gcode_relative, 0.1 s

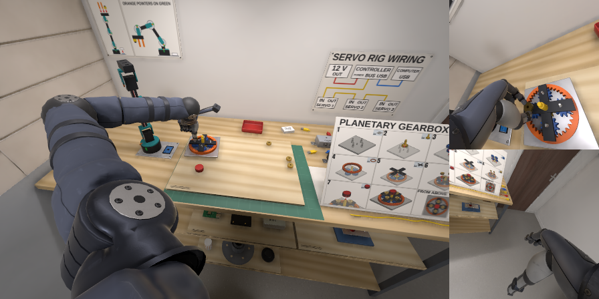R 388 -434 268, 0 0 -100, 100 0 0, 96, tips 15 -12 123, 21 106 124, 4 106 125, -13 107 122, -28 104 102. L 400 670 70, 0 -1 -100, -33 -94 0, 6, tips 16 -33 124, 16 -64 125, 7 -45 63, -10 -43 56, -22 -42 51. Base. Head 52 40. Camera 102 67 546, 47 60 -64, 79 -62 0

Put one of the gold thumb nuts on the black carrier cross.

T2 G91 G1 X-0.8 Y1.4 Z-0.6 A0.0 B0.0 C0.0 S0.0
